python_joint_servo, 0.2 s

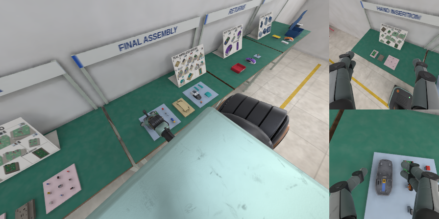R joints -13 -7 103 -11 -50 85, 494 -220 89, 64 -8 -77, 4 -99 13, 75, tips 0 -47 145, 12 46 147, -12 46 147. L joints 54 146 142 -60 71 -39, 305 378 700, 63 37 -68, 39 -91 -13, 126, tips 0 75 145, 12 -74 147, -12 -74 147. Torso joints 872. Base. Head -42 56. Camera 104 -46 814, 42 -38 -83, -67 -74 0
right.servo_j([-0.225, -0.126, 1.801, -0.200, -0.878, 1.485])
right.gripper.move(0.075)
right.move_thumb(0.000, -0.047, 0.145)
right.move_index(0.012, 0.046, 0.147)
right.move_middle(-0.012, 0.046, 0.147)
left.servo_j([0.938, 2.548, 2.473, -1.049, 1.243, -0.682])
left.gripper.move(0.126)
left.move_thumb(0.000, 0.075, 0.145)
left.move_index(0.012, -0.074, 0.147)
left.move_middle(-0.012, -0.074, 0.147)
torso.move(0.872)
base.move(0.000, 0.000, 0.000)
head.move(-0.733, 0.976)

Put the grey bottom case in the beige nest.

right.servo_j([-0.221, -0.110, 1.743, -0.197, -0.824, 1.504])
right.gripper.move(0.076)
left.servo_j([0.939, 2.547, 2.473, -1.050, 1.244, -0.682])
